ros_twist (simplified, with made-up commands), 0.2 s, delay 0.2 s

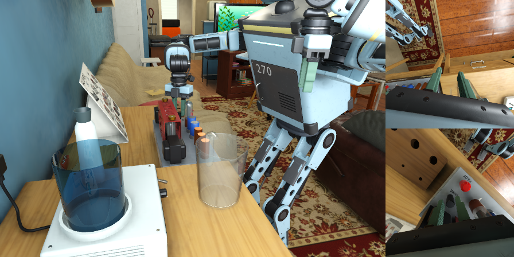R 443 -179 97, 0 0 -100, -64 77 0, 27. L 331 361 333, 0 0 -100, 57 82 0, 38. Base. Camera 869 819 496, -41 -82 -40, -90 44 1

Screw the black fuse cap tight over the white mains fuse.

right_twist: {linear: {x: 0.000, y: 0.000, z: 0.000}, angular: {x: 0.01, y: 0.00, z: 0.05}}
right_gripper: {position: 0.027}
left_twist: {linear: {x: 0.000, y: 0.000, z: 0.000}, angular: {x: 0.00, y: 0.00, z: 0.00}}
left_gripper: {position: 0.038}
cmd_vel: {linear: {x: 0.000, y: 0.000}, angular: {z: 0.00}}
